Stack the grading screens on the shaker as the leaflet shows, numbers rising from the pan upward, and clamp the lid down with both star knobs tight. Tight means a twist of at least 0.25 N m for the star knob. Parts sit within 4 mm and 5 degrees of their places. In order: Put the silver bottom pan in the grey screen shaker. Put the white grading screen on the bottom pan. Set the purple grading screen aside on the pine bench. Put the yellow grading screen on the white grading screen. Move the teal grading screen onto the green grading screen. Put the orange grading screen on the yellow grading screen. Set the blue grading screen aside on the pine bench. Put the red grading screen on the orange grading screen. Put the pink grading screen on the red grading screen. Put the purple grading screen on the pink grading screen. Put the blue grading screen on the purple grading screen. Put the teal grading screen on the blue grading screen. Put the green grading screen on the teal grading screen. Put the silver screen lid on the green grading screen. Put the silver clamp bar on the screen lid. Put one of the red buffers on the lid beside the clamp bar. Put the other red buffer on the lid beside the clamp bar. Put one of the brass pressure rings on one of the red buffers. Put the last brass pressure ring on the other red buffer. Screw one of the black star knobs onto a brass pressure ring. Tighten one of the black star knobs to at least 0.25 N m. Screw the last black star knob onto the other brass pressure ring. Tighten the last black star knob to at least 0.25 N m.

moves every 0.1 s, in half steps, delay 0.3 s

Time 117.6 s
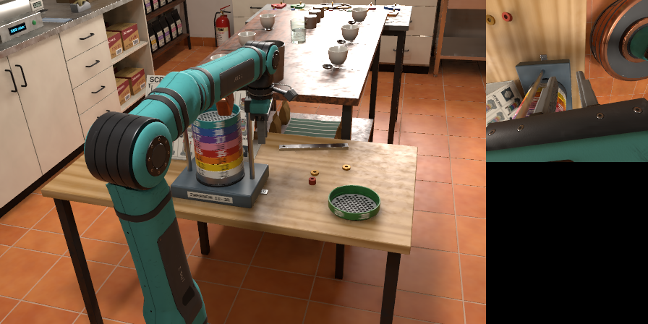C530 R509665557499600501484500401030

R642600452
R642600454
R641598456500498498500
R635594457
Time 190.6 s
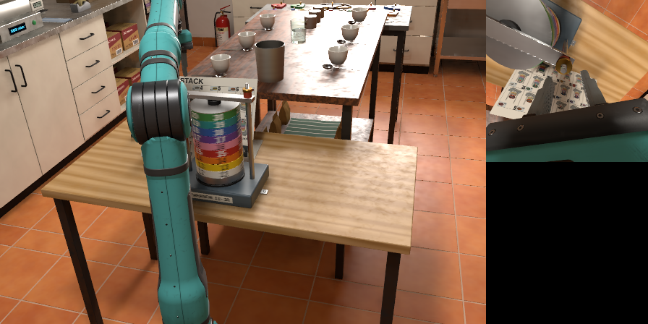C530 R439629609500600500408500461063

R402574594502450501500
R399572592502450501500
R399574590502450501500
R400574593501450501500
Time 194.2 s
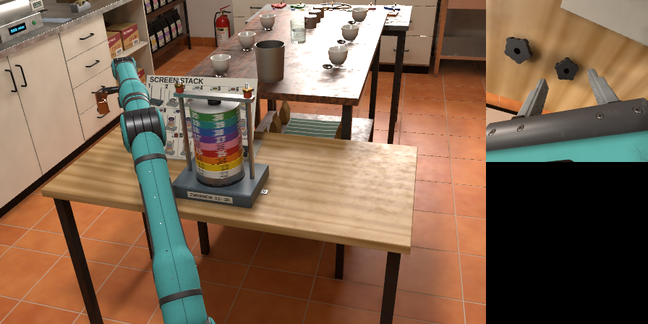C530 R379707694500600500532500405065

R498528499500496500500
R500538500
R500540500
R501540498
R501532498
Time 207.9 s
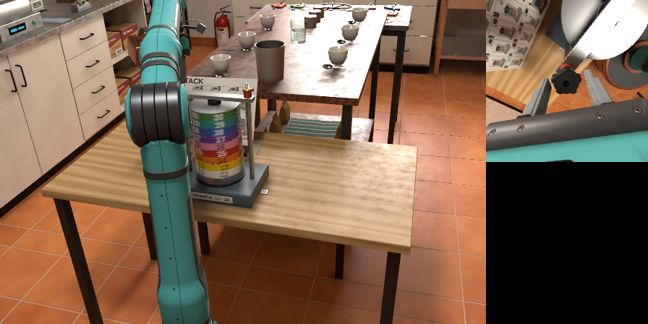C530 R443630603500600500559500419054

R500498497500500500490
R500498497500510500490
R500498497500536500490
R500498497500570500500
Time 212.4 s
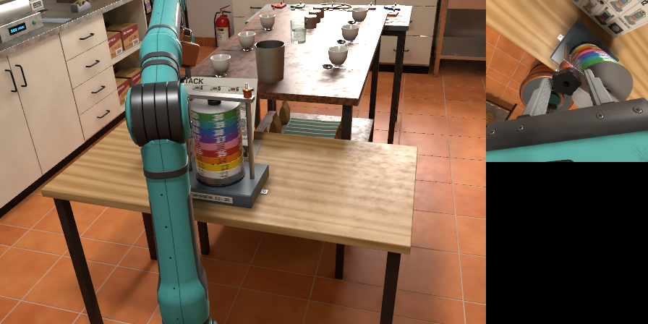C530 R443630604500600500573500568054

R498496496500350500500
R497496497502350500500
R498496496502350500500
R499498496502352500500
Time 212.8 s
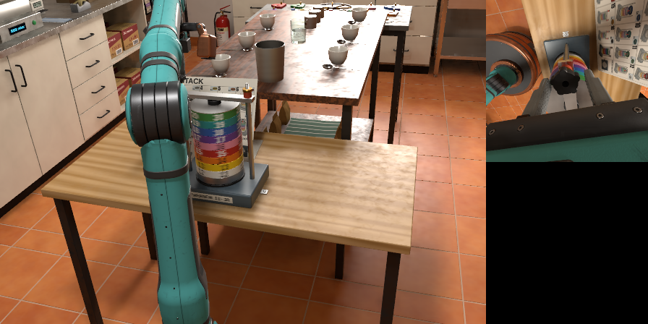C530 R443630604500600500501500600054

R500498496500352500500
R499498494501352498500
R499496496501352499500
R499496494502350499500
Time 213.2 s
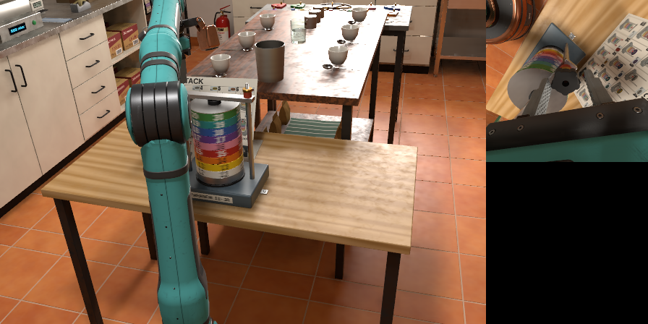C530 R443630604500600500427500568054

R501496496500350500500
R501498496500350500500
R500498496500352500500
R501498496500352500500
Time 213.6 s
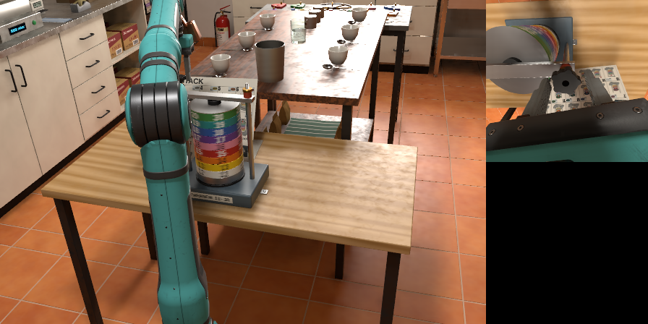C530 R442630603501600500400501492054

R501496494500352500500
R503496497500352500500
R502498496498352501500
R503498496498350501500
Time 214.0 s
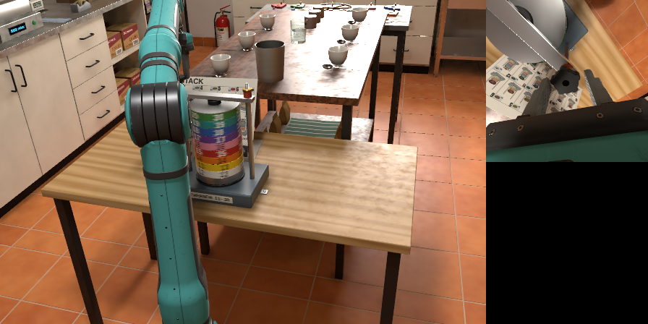C530 R442630603501600500439501421054

R501498498498352500500
R502496498500370500500
R502496498500394500500
R501498498500430500500
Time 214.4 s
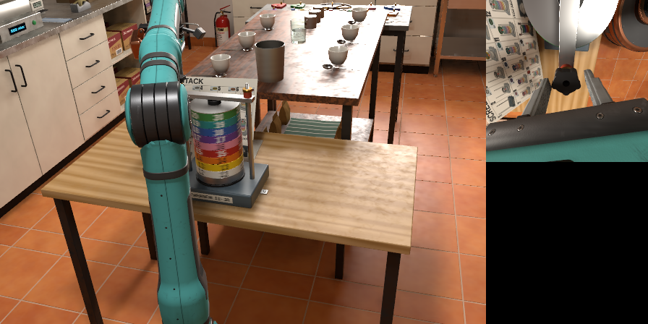C530 R443630603500600500517500401054

R499498497500462500460
R499498497500486500460
R501496496500496500460
R500496497500500500490
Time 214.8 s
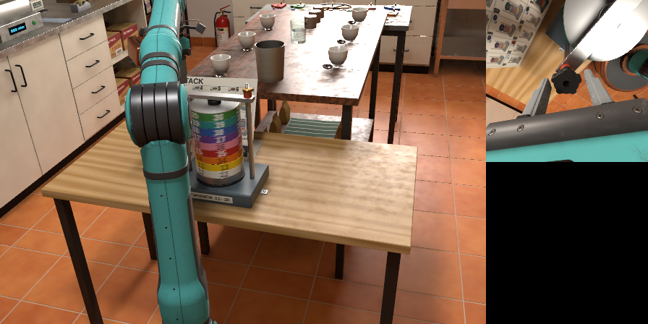C530 R443630603500600500561500421050

R500496497500502500490
R500496497500524500490
R500496497500552500500
R500496497500588500500
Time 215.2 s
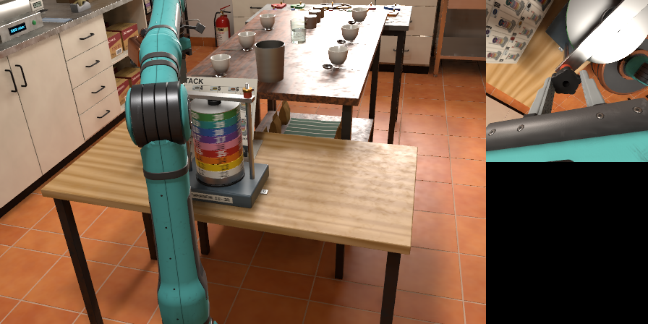C530 R443630603500600500562500421041

R498496496500618500500
R497496496500636500500
R497496497500646500500
R498496498500648500500
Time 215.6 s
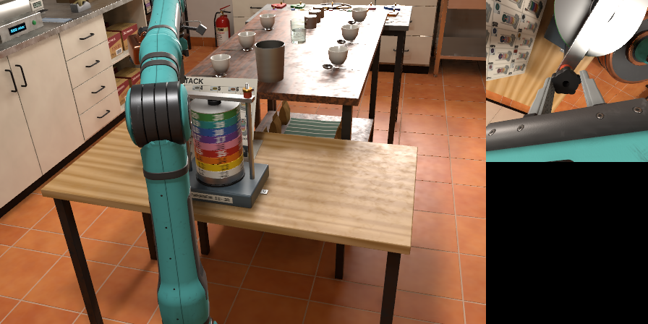C530 R443630603500600500518500402041

R498496498500648500500
R497496499500648500500
R497496499500648500500
R499496501500650500500
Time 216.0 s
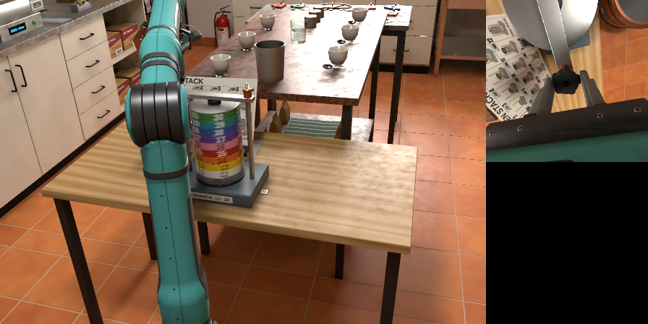C530 R443630603500600500449500414041

R500496500502650501500
R500496500502650501500
R500496500500648500500
R500496500500648500500
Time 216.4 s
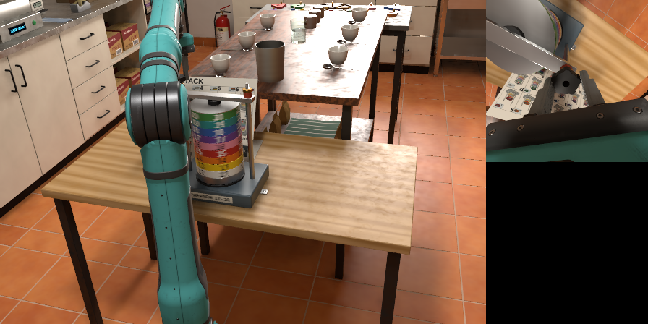C530 R442630603500600500402500480041

R500496500500648500500
R502496499502650499500
R502496499500650500500
R501496499500650500500
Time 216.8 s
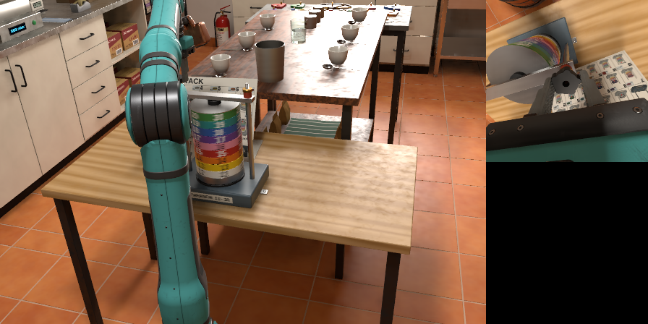C530 R442630603500600500419500558041

R501496498500648500500
R503496499500648500500
R502496498500648500500
R502496498500650500500
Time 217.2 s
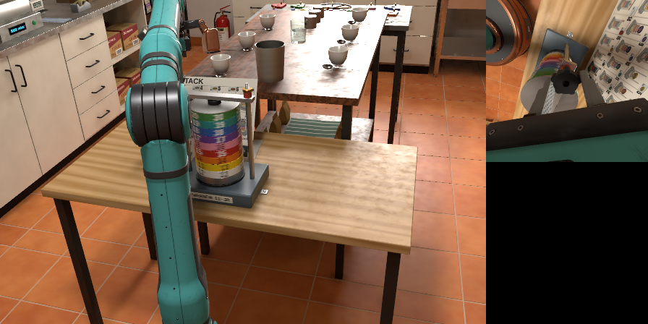C530 R443630604500600500489500599041

R501496497500648500500
R501496497500632500500
R500496497500606500500
R500496497500570500500
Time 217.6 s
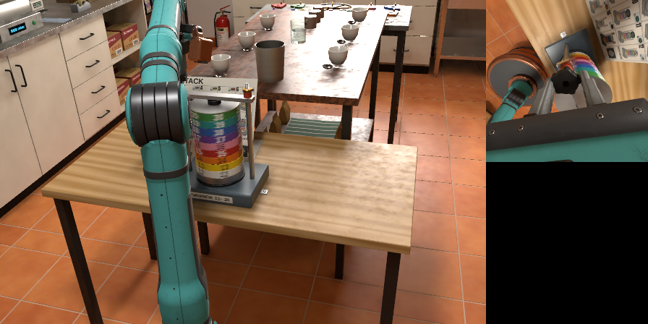C530 R443630603500600500566500575041

hold
hold
R501496498500504500500
hold
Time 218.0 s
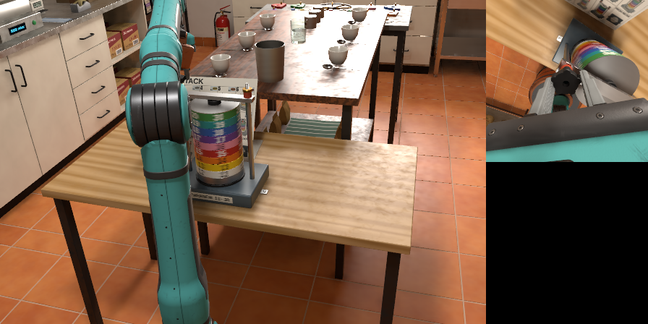C530 R443630603500600500593500537041

hold
R501496498500500500514
R499496497500500500513
hold
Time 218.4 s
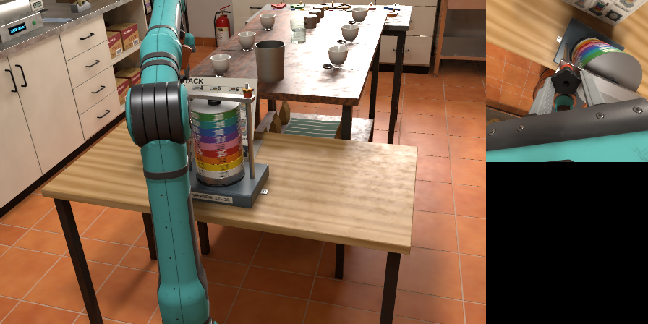C530 R443630603500600500594500535041

hold
R501498496500488500500
R501498496500464500500
R501498498500430500500
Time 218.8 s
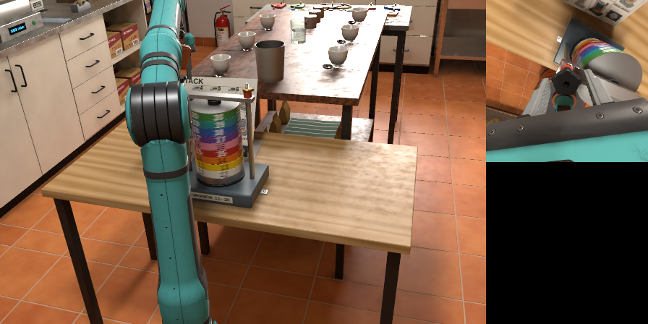C530 R443630603500600500594500534054

R499496497500396500500
R499496497500372500500
R498498499501358498500
R497498497501354499500
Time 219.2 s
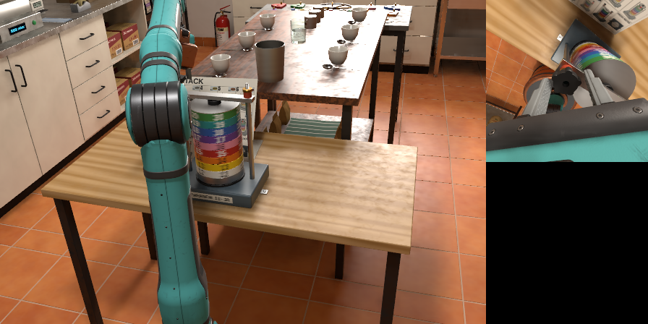C530 R443630604500600500579500561054

R498498497502352499500
R499496496500352500500
R500496496500350500500
R498498496500350500500
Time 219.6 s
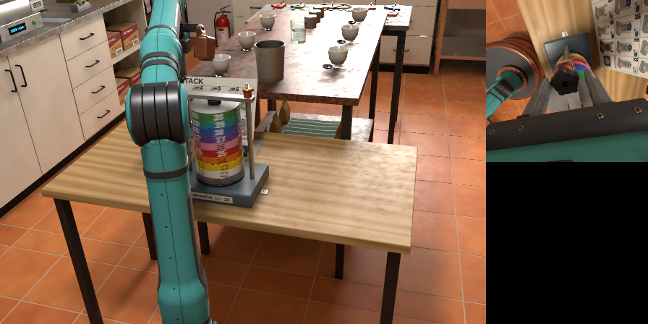C530 R443630604500600500511500599054

R497498495502350501500
R498498495502352501500
R500496494502352501500
R499496496500352500500
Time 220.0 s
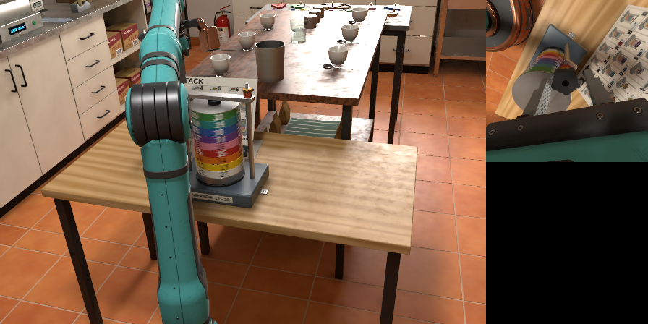C530 R443630604500600500434500575054

R500496496500352500500
R499498496500352500500
R502498496500350500500
R501498494500350500500
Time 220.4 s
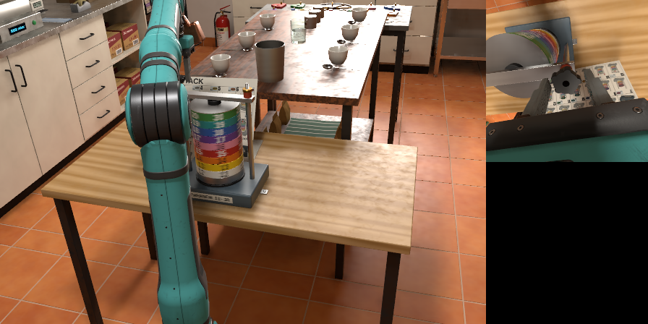C530 R442630603500600500400500502054

R502496494502350501500
R501496496502352501500
R503496497500352500500
R503498498500352500500
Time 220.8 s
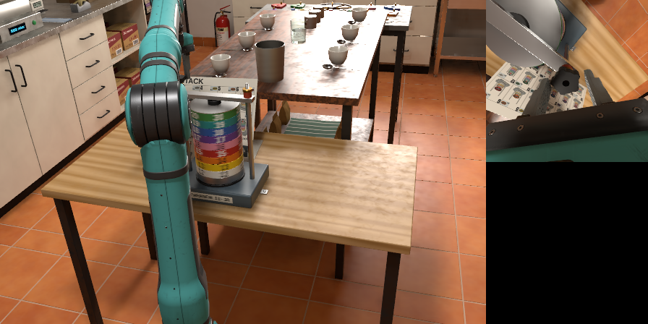C530 R442630603500600500431500428054

R503498497500352500500
R502498498500360500500
R500498496500380500500
R501498498498410499500
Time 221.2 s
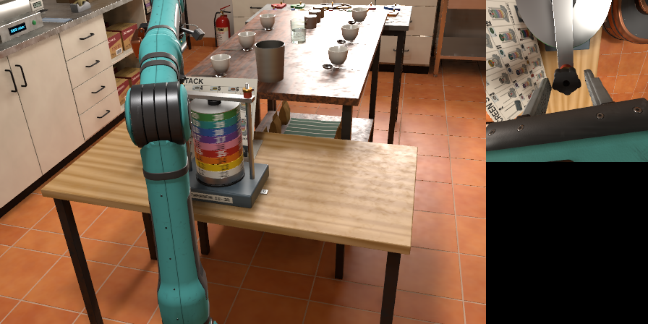C530 R443630603500600501507501400054

R501498498498448499500
R501496498498476499460
R500496497500492500460
R501496496500498500460
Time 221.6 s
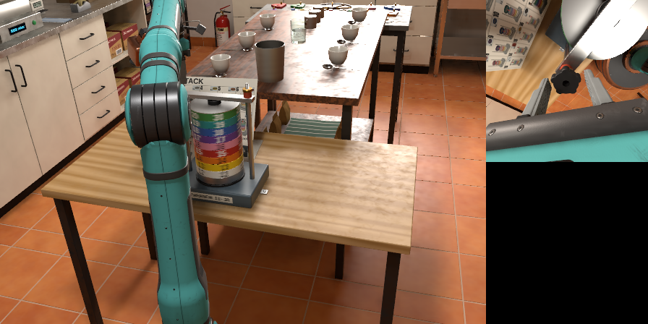C530 R443630603500600500559500420054

R500496497500500500490
R500496497500510500490
R500496497500536500490
R498496496502570501500
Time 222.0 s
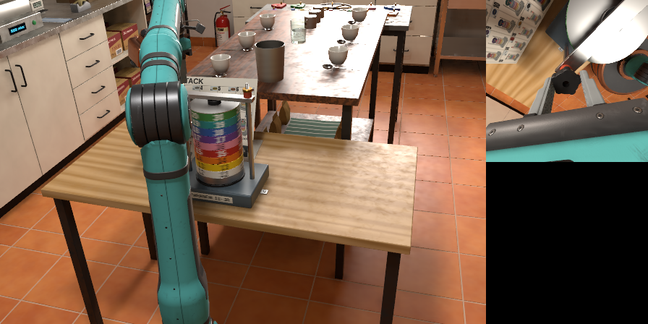C530 R443630603500600500562500422041

R498496496502604501500
R497496496502628501500
R497496497502642501500
R496496497502646500500
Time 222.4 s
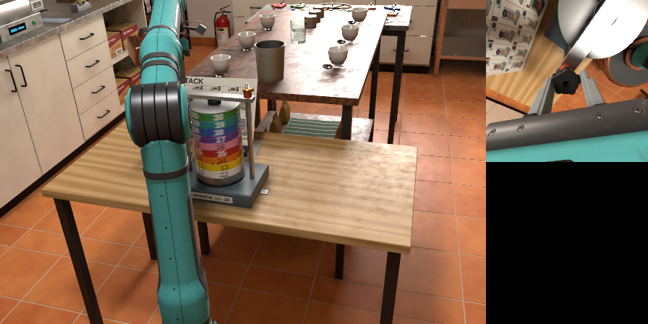C530 R443630603500600500536500407041

R498496498502648500500
R498496499502648500500
R497496499500650500500
R497496500500650500500
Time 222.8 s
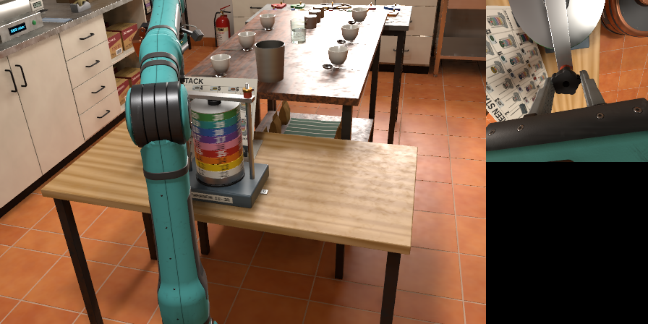C530 R443630603500600500458500409041

R499496501500650500500
R500496500500648500500
R500496500500648500500
R500496500500648500500
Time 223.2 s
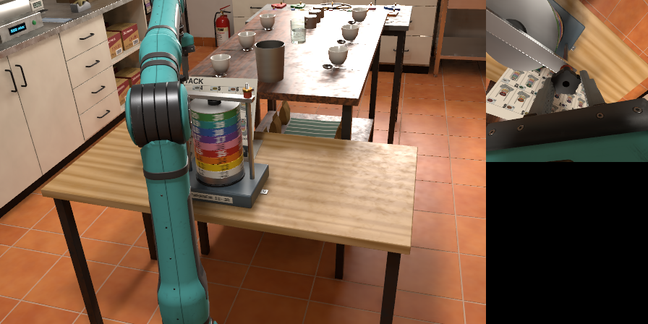C530 R442630603500600500402500480041

R500496500500650500500
R502496499500650500500
R502496499500650500500
R501496499500648500500
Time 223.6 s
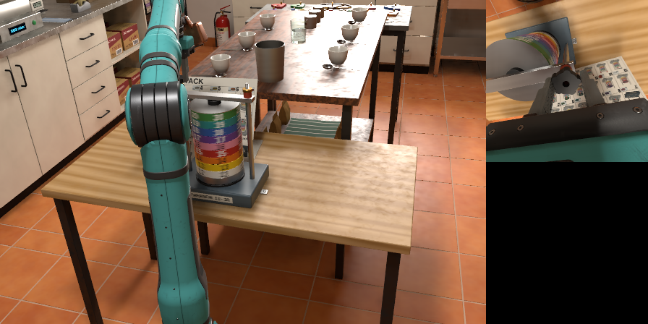C530 R442630603500600500413500550041

R503496500500648500500
R503496499500648500500
R503496497500650500500
R502496496500650500500
